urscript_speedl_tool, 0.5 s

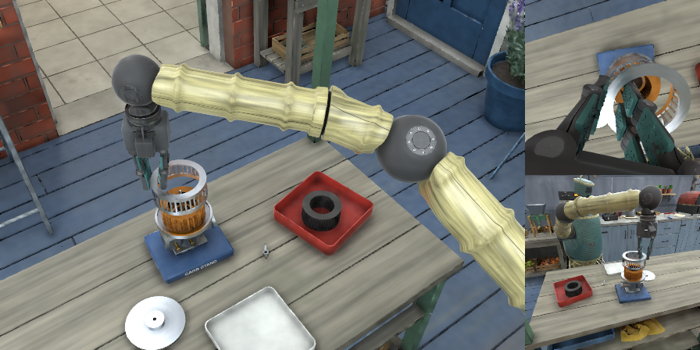R -214 782 776, -1 100 0, 100 1 6, 21. Base. Camera 1808, 0 71 70, 100 0 0

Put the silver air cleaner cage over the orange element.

speedl(in_tool([0.001, 0.000, 0.114, 0.00, 0.00, 0.00]), a=5)
rq_move(255)
set_base([0.000, 0.000, 0.000])
